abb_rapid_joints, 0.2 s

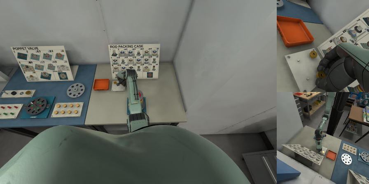R joints -43 27 67 16 -60 -27, 523 499 33, 0 0 -100, 41 91 0, 17, tips 20 37 148, 31 73 150, 7 73 149, -13 49 74. Torso joints 762. Base. Head 34 58. Camera 87 39 878, 44 30 -85, 56 -83 0
MoveAbsJ [-42.7,26.6,66.9,15.9,-59.7,-27.3], vmax, fine, tool0;
g_MoveTo 17.2;
Set_thumb [19.5,36.7,147.8];
Set_index [31.2,72.6,149.7];
Set_middle [7.4,73.4,149.4];
Set_ring [-13.4,48.5,74.3];
Set_torso [762.1];
Set_base [0.0,0.0,0.0];
Set_head [34.3,57.9];

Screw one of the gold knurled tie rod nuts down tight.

MoveAbsJ [-42.7,26.5,68.3,15.7,-61.0,-26.9], vmax, fine, tool0;
g_MoveTo 2.5;
Set_thumb [22.3,59.4,140.5];
Set_index [29.0,60.6,145.7];
Set_middle [7.1,62.7,144.7];
Set_ring [-13.4,49.5,71.3];
Set_head [34.1,57.9];
